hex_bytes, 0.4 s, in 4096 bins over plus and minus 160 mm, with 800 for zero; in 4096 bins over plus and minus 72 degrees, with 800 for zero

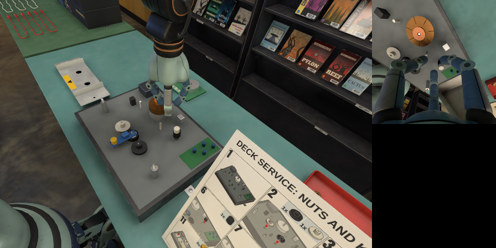R -23 354 379, 0 100 0, 88 0 -48, 31, tips 0 -23 147, 20 11 146, -20 12 147. Base. Camera 1295, 5 75 66, 100 -6 0

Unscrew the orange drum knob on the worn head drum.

85F76D7FE7FC7FC9D8C7080080080080B80D801800800800800800800
